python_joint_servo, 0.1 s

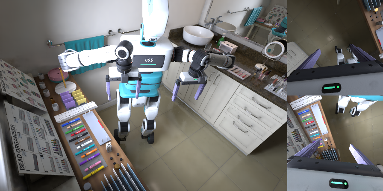R joints 111 40 -75 101 -68 113 -112, 403 -180 385, 0 0 -100, 0 100 0, 128. L joints 109 39 -80 103 111 -108 68, 408 167 353, 0 0 -100, 0 -100 0, 128. Torso joints 401. Base. Camera 997 -245 961, -70 20 -68, 18 98 10
right.servo_j([1.929, 0.697, -1.311, 1.762, -1.179, 1.979, -1.957])
right.gripper.move(0.128)
left.servo_j([1.910, 0.689, -1.391, 1.799, 1.934, -1.886, 1.194])
left.gripper.move(0.128)
torso.move(0.401)
base.move(0.000, 0.000, 0.000)

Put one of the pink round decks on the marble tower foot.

right.servo_j([1.929, 0.696, -1.311, 1.763, -1.178, 1.980, -1.955])
left.servo_j([1.911, 0.692, -1.390, 1.802, 1.933, -1.885, 1.195])
base.move(0.000, 0.000, -0.125)
